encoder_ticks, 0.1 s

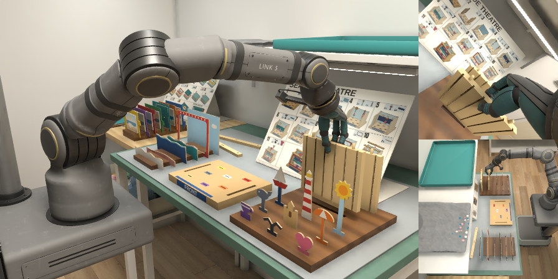R joints 76 52 69 79 -41 42 -11, 560 -250 179, 4 0 -100, 100 0 4, 7, tips 13 29 105, 17 48 105, 4 48 105. Torso joints 519. Base. Camera -119 -738 445, 55 79 -29, 82 -58 -2
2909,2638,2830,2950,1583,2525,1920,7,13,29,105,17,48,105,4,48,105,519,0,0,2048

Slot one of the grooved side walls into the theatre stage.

2928,2634,2864,2979,1598,2536,1883,0,14,45,99,17,42,103,4,40,102,519,0,0,2048
